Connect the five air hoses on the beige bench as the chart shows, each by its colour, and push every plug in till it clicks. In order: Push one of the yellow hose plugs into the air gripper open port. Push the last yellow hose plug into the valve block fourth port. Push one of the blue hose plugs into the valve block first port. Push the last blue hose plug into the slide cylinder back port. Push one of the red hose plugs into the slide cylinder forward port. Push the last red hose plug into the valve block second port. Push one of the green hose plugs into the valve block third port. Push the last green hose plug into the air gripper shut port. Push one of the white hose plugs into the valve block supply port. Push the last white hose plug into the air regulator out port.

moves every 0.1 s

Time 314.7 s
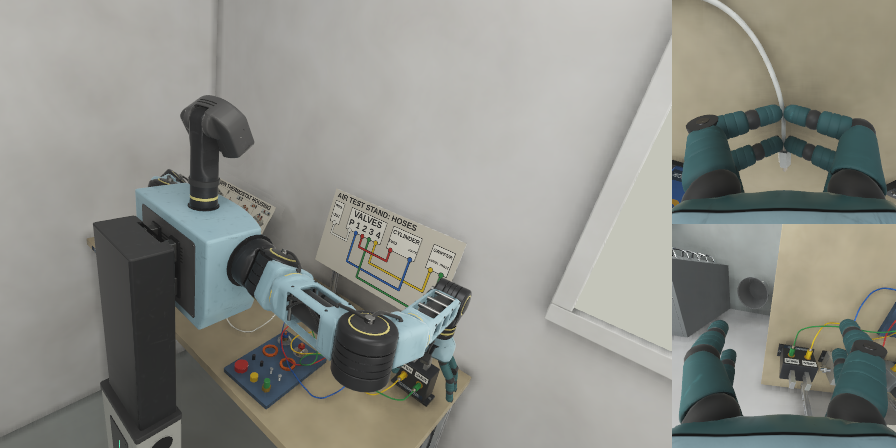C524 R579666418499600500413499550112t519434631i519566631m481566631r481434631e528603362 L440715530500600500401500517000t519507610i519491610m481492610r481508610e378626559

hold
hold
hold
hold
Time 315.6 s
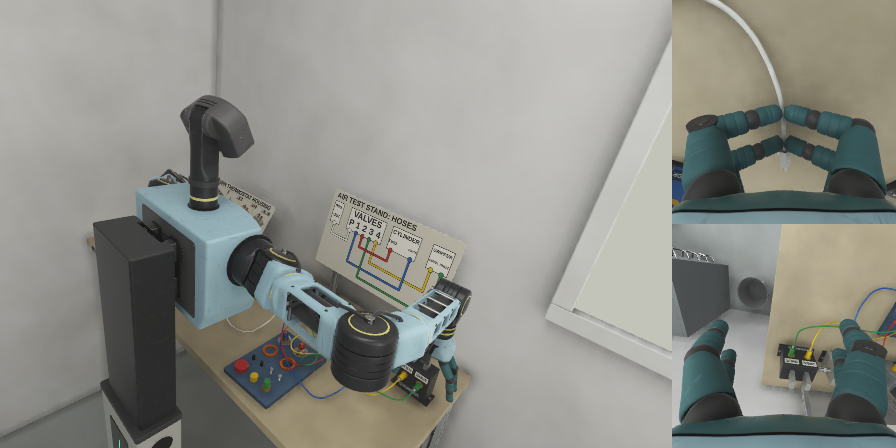C524 R579666418499600500413499550112t519434631i519566631m481566631r481434631e528603362 L440715530500600500401500517000t519507610i519491610m481492610r481508610e378626559

L503495501500503500500
L509489502501506500500
L518481504501512500500
L526476506501517500500m500503498r500497498
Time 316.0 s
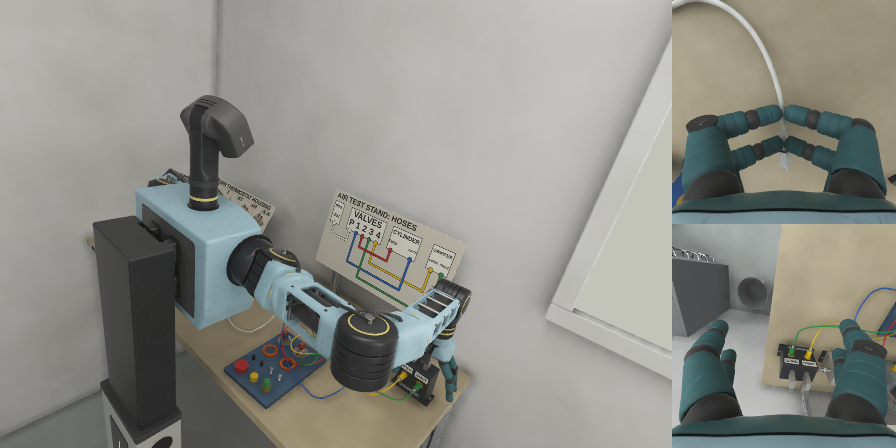C524 R579666418499600500413500550112t519434631i519566631m481566631r481434631e528603362 L443712531500600501403500524000t519507610i519491610m481492610r481508610e380625560

L532479506501522499500e528491510
L535485506501524499500
L536492505501525499500
L536496505501526500500
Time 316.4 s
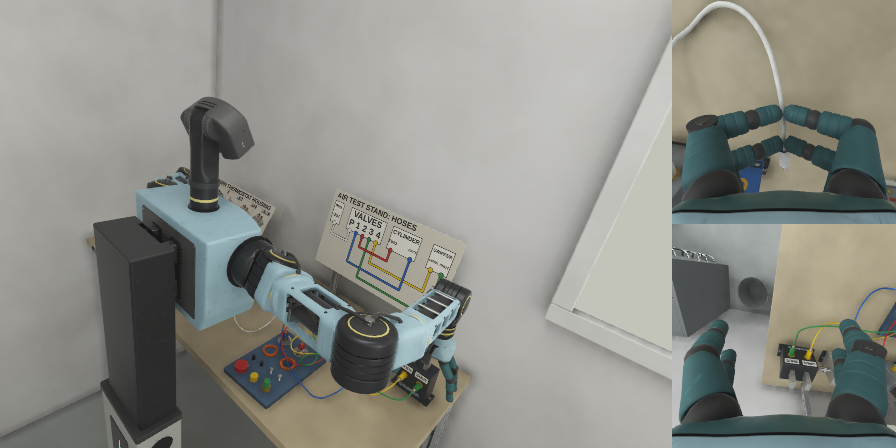C524 R579666418499600500413500550112t519434631i519566631m481566631r481434631e528604362 L454707532501600501412500547000t519507610i519491610m481492610r481508610e389623562

L535499506501525499500
L534501509500523499500
L529504512500517499500r500496498
L523506514
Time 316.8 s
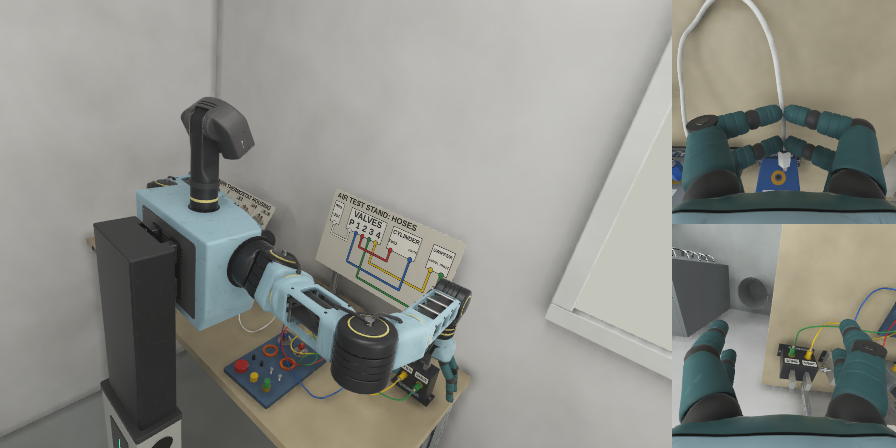C524 R580666418499600500413500550112t519434631i519566631m481566631r481434631e528604362 L465708535501600501425500566000t519507610i519491610m481492610r481508610e399623563

L514505511m500504497r500496497
Lt500496498i500505497
Lt500497498i500504498m500503498r500497498
hold
hold
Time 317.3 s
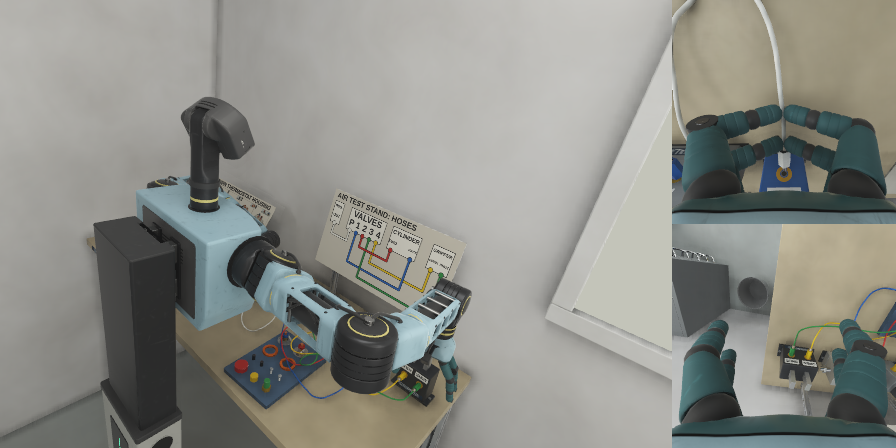C524 R579666418499600500413499550112t519434631i519566631m481566631r481434631e528604362 L467709537501600501427500568000t519507610i519491610m481492610r481508610e402624563

L501500501
L502500502
L503500503
L503500504501500499500
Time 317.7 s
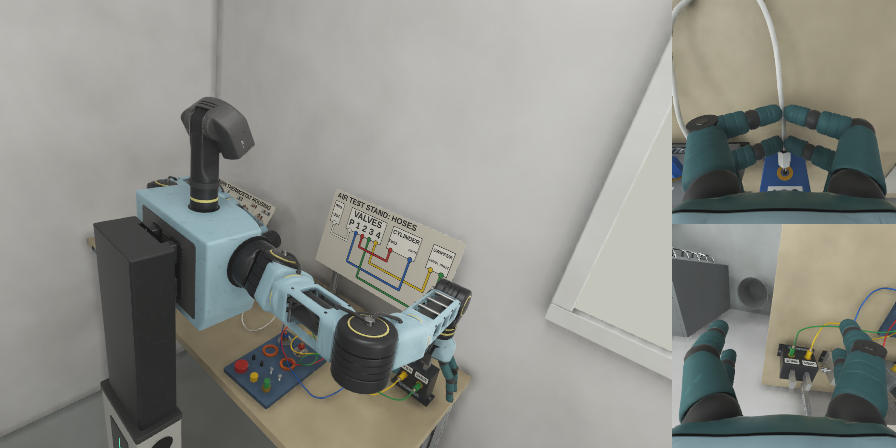C524 R580666418499600500413499550112t519434631i519566631m481566631r481434631e528604362 L468709537501600501427500568000t519507610i519491610m481492610r481508610e402624563

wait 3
L499499500
hold
hold
L499500500
L499500501
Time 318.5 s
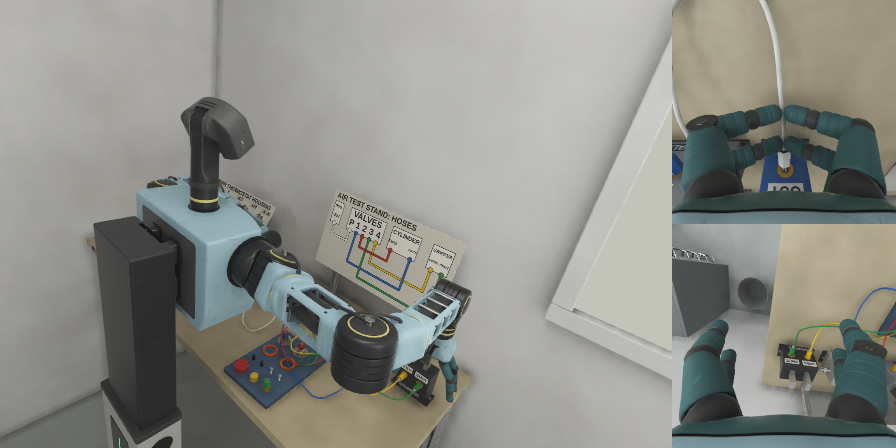C524 R579666418499600500413499550112t519434631i519566631m481566631r481434631e528604362 L469709538502600502427500568000t519507610i519491610m481492610r481508610e402624563

L500500502
L500500503
L501500503
L501500503
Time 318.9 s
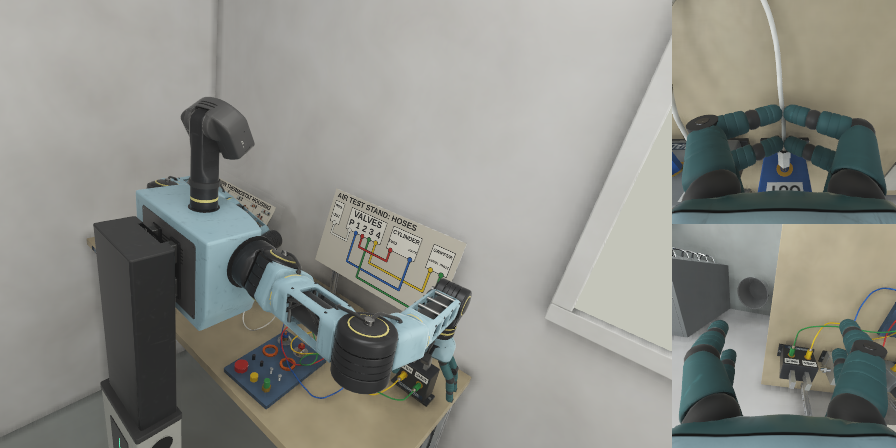C524 R579666418499600500413499550112t519434631i519566631m481566631r481434631e528604362 L470709539502600502427500568000t519507610i519491610m481492610r481508610e403624563

L501500502
L501500502
L501500503
L501500503
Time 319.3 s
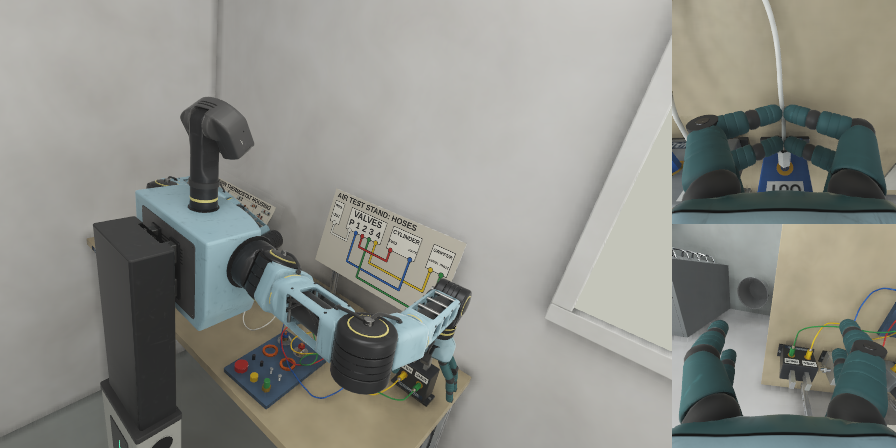C524 R579666418499600500413499550112t519434631i519566631m481566631r481434631e528604362 L470709539502600502427500568000t519507610i519491610m481492610r481508610e403624563

hold
L501499502
Li500505497m500504497r500496497
hold
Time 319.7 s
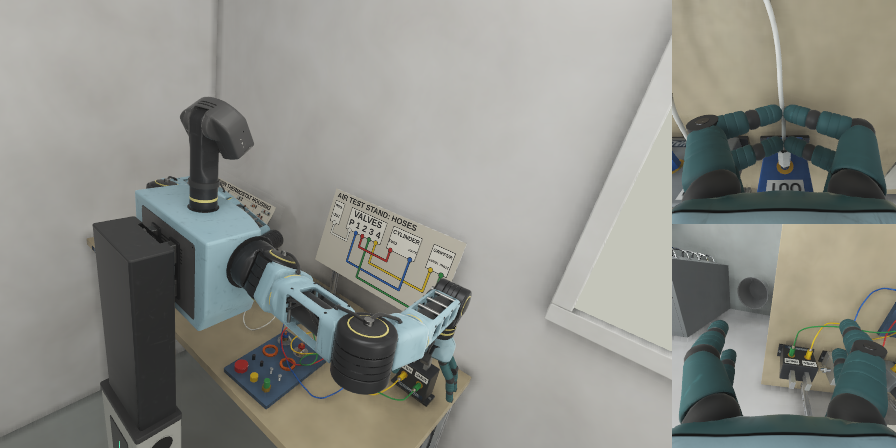C524 R579666418499600500413499550112t519434631i519566631m481566631r481434631e528604362 L471709540502600502427500568000t519507610i519491610m481492610r481508610e403624563

Lt500496498m500505497r500495497
Lt500496497i500506496
Lm500506496r500494496
L499500501t500494495i500509494m500508494r500492494
L500500502i500509493
L501500503
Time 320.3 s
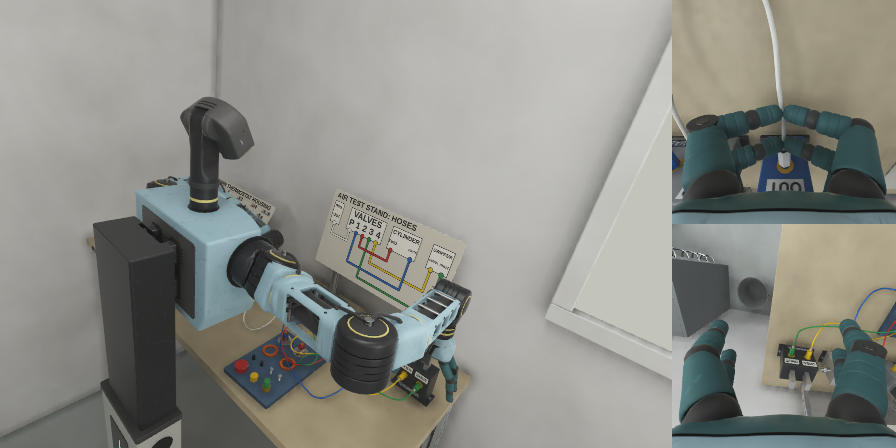C524 R579666418499600500413499550112t519434631i519566631m481566631r481434631e528604362 L471709540502600502427500568000t519507610i519491609m481493609r481507609e403624563

L501500503i500509494m500508494r500492494
L502500504
L502500504
L502500504
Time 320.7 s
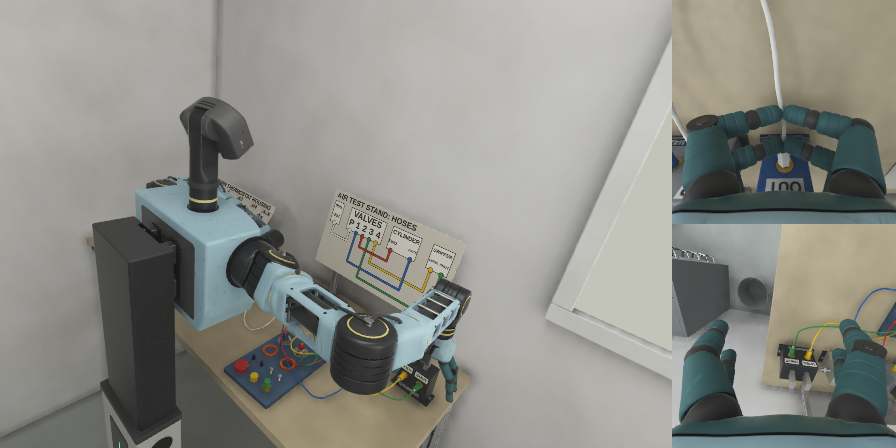C524 R579666417499600500413499550112t519434631i519566631m481566631r481434631e528604362 L471709540502600502427500568000t519507609i519491609m481494609r481507609e404624563

L502500505
L503500505
L503500505
L504500506
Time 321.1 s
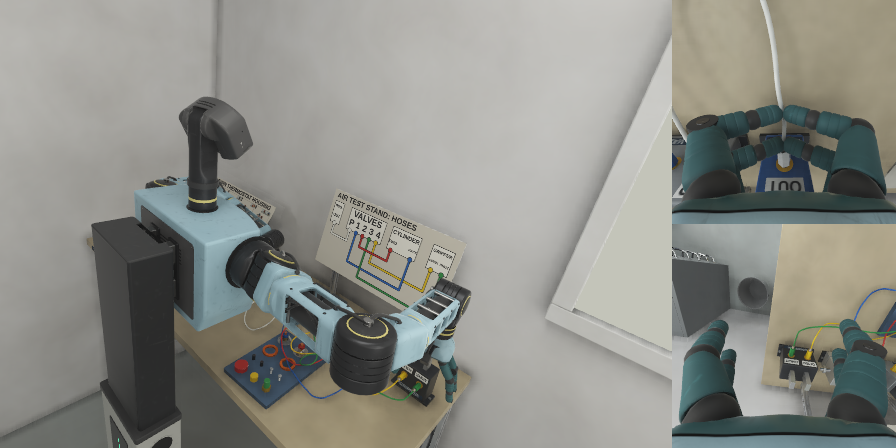C524 R579666417499600500413499550112t519434631i519566631m481566631r481434631e528604362 L471709541503600503427500568000t519507609i519491609m481494609r481507608e404624563

L504500506
L504500506
L503500505
L503500506
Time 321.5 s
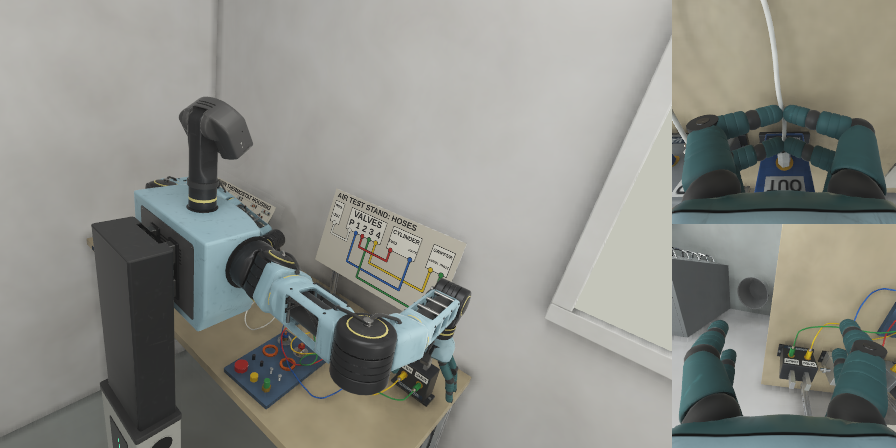C524 R579666417499600500413500550112t519434631i519566631m481566631r481434631e528604362 L472709542502600503427500568000t519507609i519491609m481494609r481506608e404624563

L504500507
hold
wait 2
L503500505
L502499504
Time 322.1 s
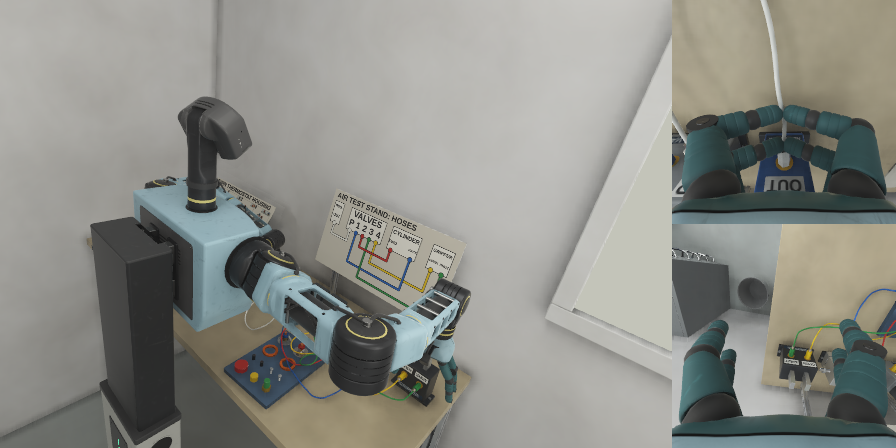C524 R579666417500600500413500550112t519434631i519566631m481566631r481434631e528604362 L472709542503600503427500568000t519507609i519491609m481494609r481506608e404624563

L501499502
L500499501
L499499500
L498499499
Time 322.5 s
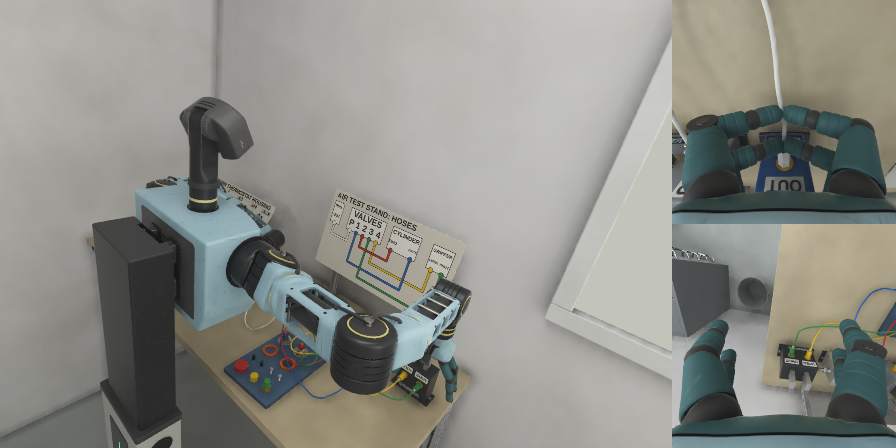C524 R579666418499600500413499550112t519434631i519566631m481566631r481434631e528604362 L472709541503600503427500568000t519507609i519491609m481494609r481506608e404624563

L497499498
L497499497
L497499497
Lt500495496i500508495m500506496r500494496
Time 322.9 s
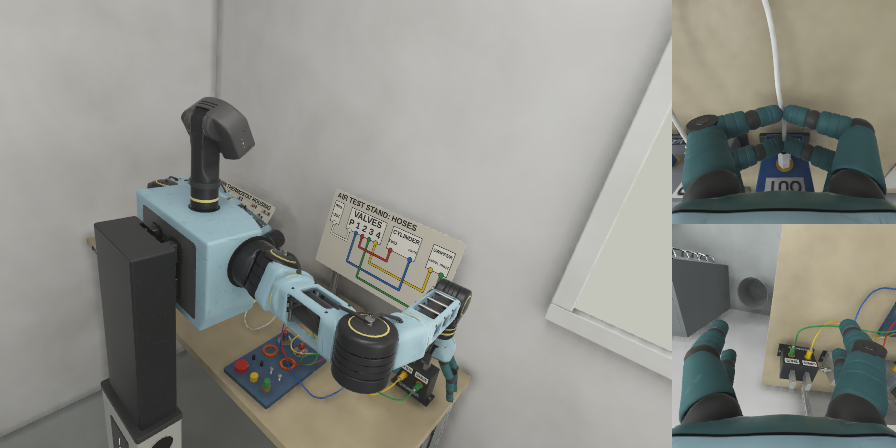C524 R580666418499600500413499550112t519434631i519566631m481566631r481434631e528604362 L472709541502600502427500568000t519507609i519491609m481494609r481506608e404624563

Lt500496498i500505497m500503498r500496498
Lt500496497i500506496m500504497r500495497
Lt500495496i500507495m500505496r500494496
Li500508495m500506495
Li500508494r500493495
Lt500499497i500504496m500502497r500498497
L498500498500501500500t500506499i500496499m500494499r500506499
Lt500511500i500490500m500488500r500512500
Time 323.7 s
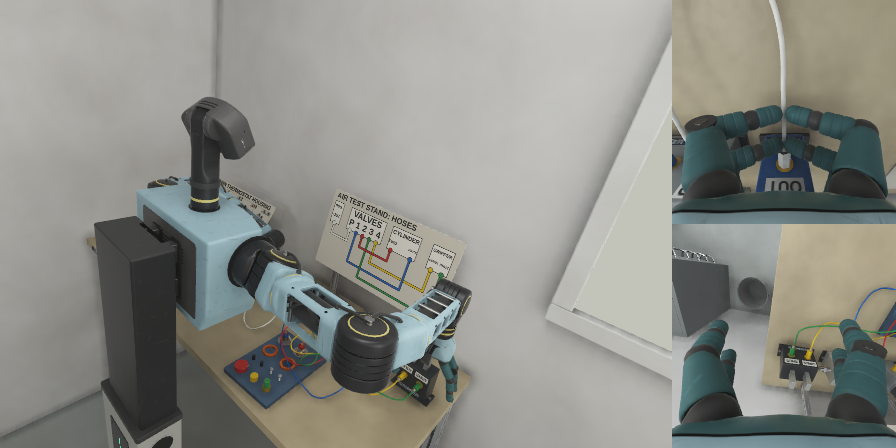C524 R580666418499600500413499550112t519434631i519566631m481566631r481434631e528604362 L471709541502600502427500568004t519510608i519490608m481491608r481510608e404624563

Lt500511501i500489501m500488501r500512501
L498500499500500500500
Lt500503500i500497500m500496500r500504500
Lm500499500r500501500
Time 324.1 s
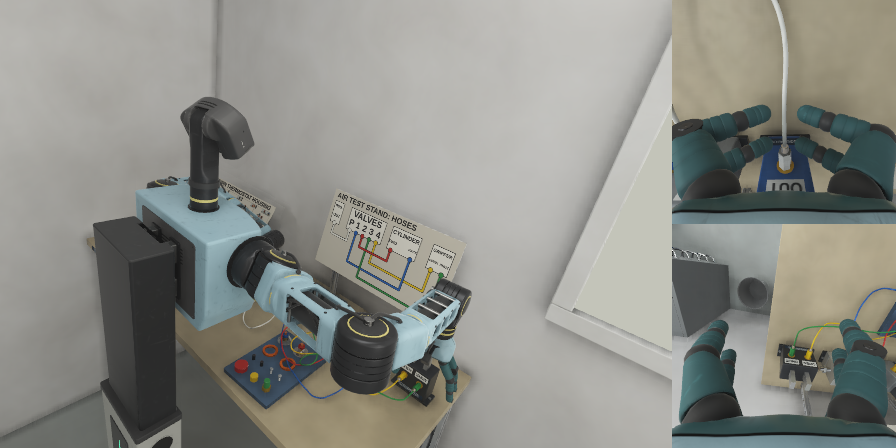C524 R579666418499600500413499550112t519434631i519566631m481566631r481434631e528604362 L471709540502600502427500568022t519519609i519481609m481481609r481519609e404624563

hold
hold
hold
L499484500e499490501
L499470501
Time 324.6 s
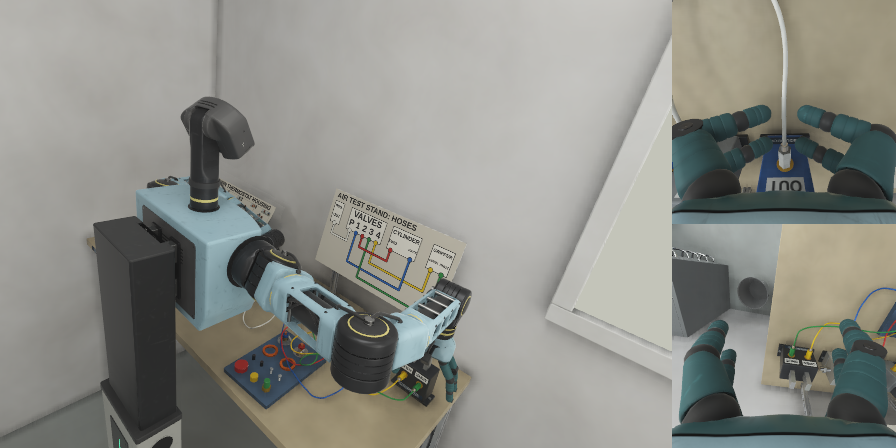C524 R579666418499600500413499550112t519434631i519566631m481566631r481434631e528604362 L471708541502600502427500568022t519519609i519481609m481481609r481519609e404624563

L497457500
L495456499
L494467498
L496480498
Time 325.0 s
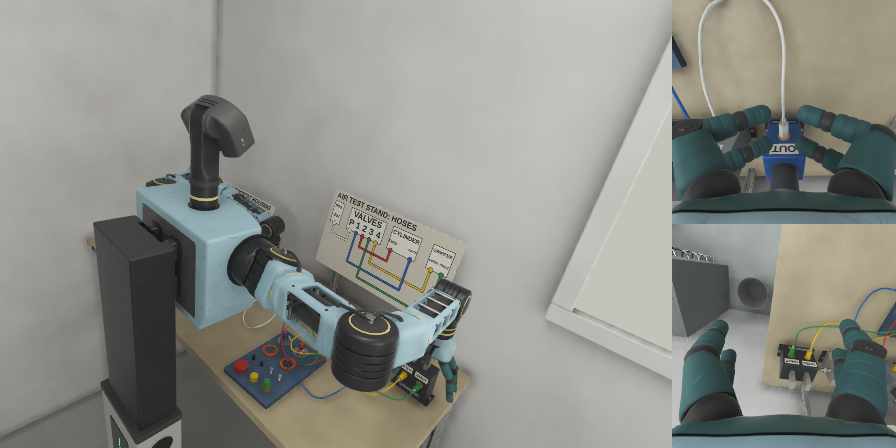C524 R579666418499600500413499550112t519434631i519566631m481566631r481434631e528603362 L470696540502600502427500568022t519519609i519481609m481481609r481519609e400618564

hold
hold
hold
hold
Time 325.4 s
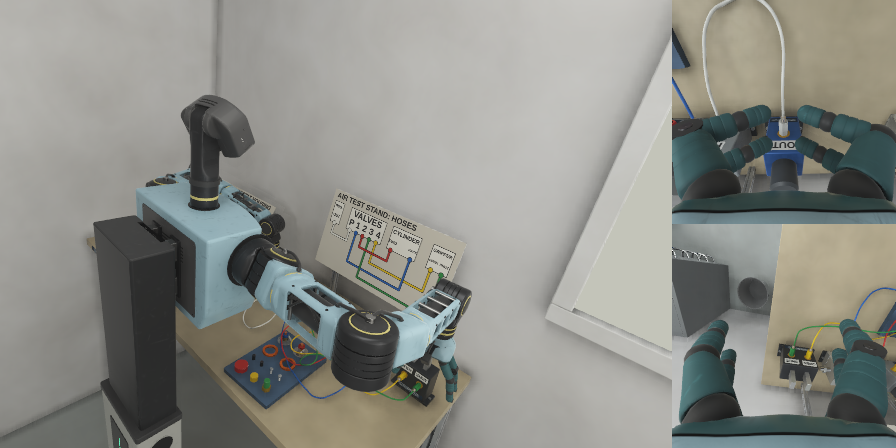C524 R580666418499600500413499550112t519434631i519566631m481566631r481434631e528603362 L470694540502600502427500568022t519519609i519481609m481481609r481519609e400617564

L494491501500501500500t500505500i500494500m500494500r500505500
L488482504499503500500t500516509i500482510m500483510r500517510
L479469508499505501500t500523519i500476521m500476521r500524521
L471459511499507501500t500535520i500464520m500464520r500536520
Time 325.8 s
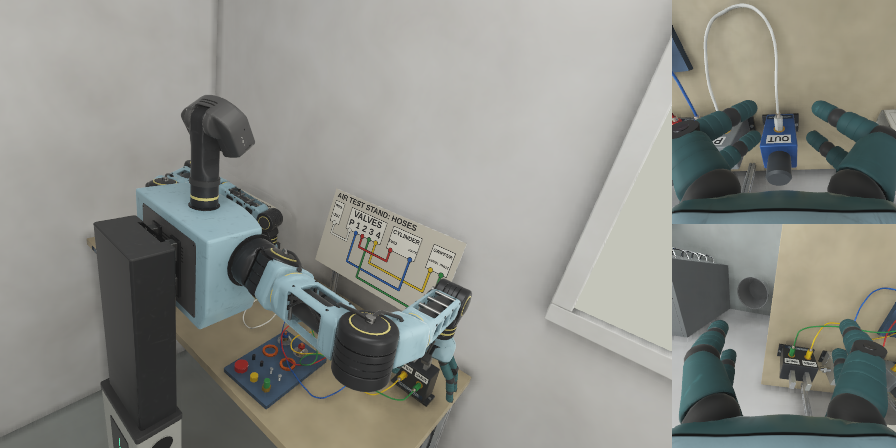C524 R580666418499600500413499550112t519434631i519566631m481566631r481434631e528603362 L467689542502600502429500570061t519539624i519462624m481462624r481538624e396616564

L464455514499509502500t500530512i500468512m500468512r500532512
L458454517499510502500
L453458519499510502500t500509500i500489500m500489500r500511500
L449463521499510501500
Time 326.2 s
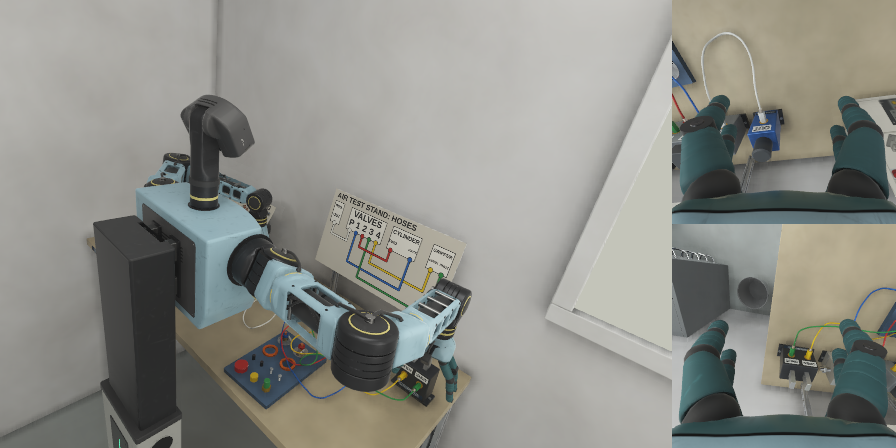C524 R579666418499600500413499550112t519434631i519566631m481566631r481434631e528603362 L455675547501600501436500577112t519565631i519435631m481435631r481565631e382611562

L446468523499509501500
L445472524499509501500
L451479521500507501500
L460486517500506501500
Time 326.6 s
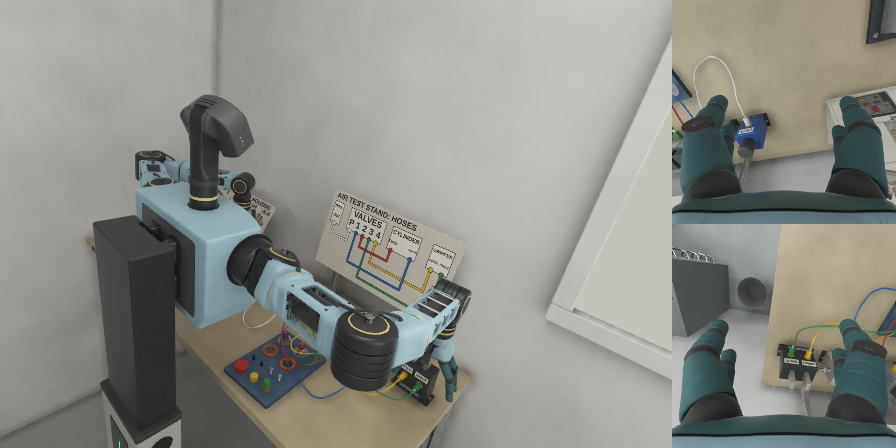C524 R579666418499600500413499550112t519434631i519566631m481566631r481434631e528603362 L440667555501600500444501583112t519566631i519434631m481434631r481566631e364610554

L473493511
hold
hold
hold
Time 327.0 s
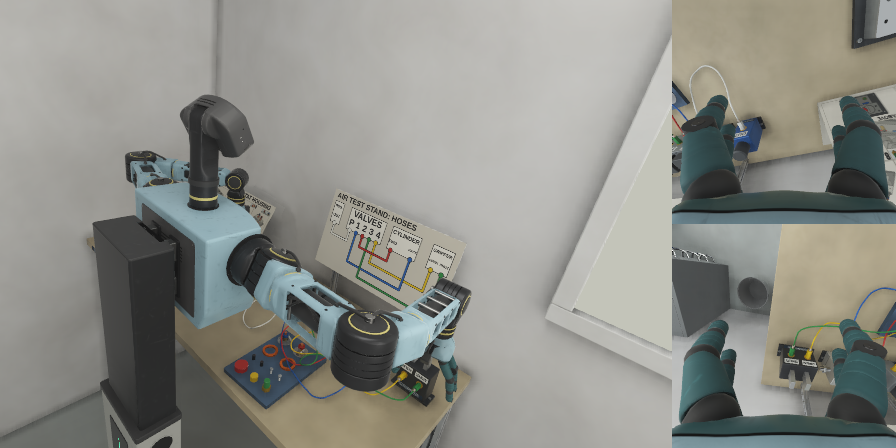C524 R579666418499600500413499550112t519434631i519566631m481566631r481434631e528603362 L435666557500600500446500584112t519566631i519434631m481434631r481566631e358610551

hold
hold
hold
hold
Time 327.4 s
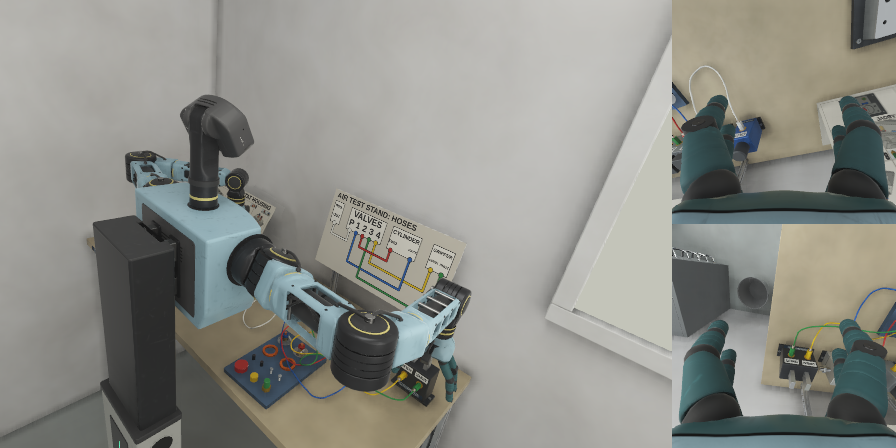C524 R579666418499600500413499550112t519434631i519566631m481566631r481434631e528603362 L435666557500600500446500584112t519566631i519434631m481434631r481566631e358610551

hold
hold
hold
hold
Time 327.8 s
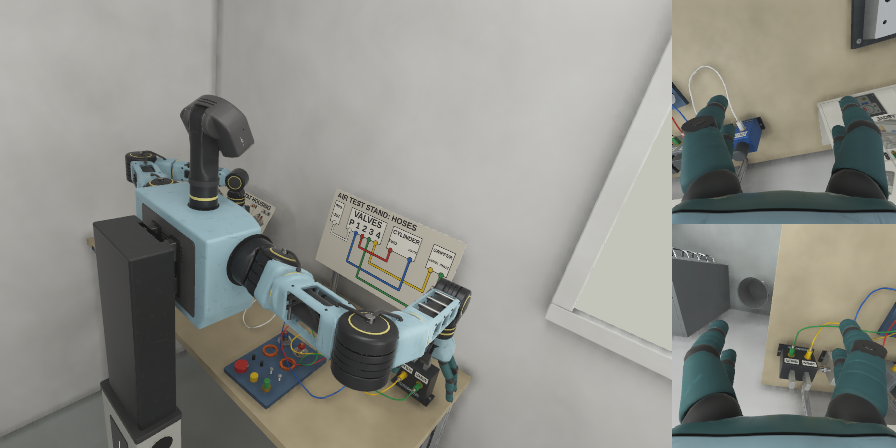C524 R579666418499600500413499550112t519434631i519566631m481566631r481434631e528603362 L435666557500600500446500584112t519566631i519434631m481434631r481566631e358610551

done
